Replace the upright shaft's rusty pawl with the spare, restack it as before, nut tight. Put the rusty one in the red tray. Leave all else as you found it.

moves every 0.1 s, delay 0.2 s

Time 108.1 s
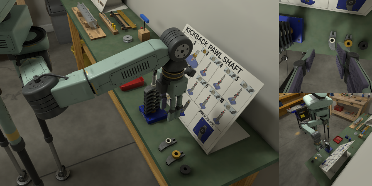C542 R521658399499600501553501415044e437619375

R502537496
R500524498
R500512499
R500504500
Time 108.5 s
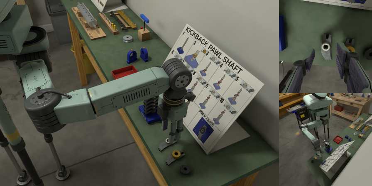C542 R523677395500600500553500415044e436628372

hold
hold
R500508500
R500516500
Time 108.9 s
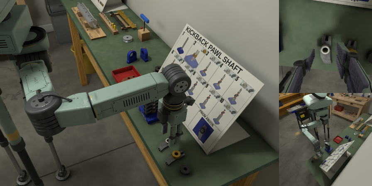C542 R523681394500600500553500415044e436630372

R500519500
R499517500
R499510500
hold
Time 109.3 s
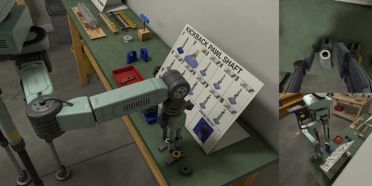C542 R523687394500600500553500415044e435633371

hold
R500500500500500500481
hold
hold
hold
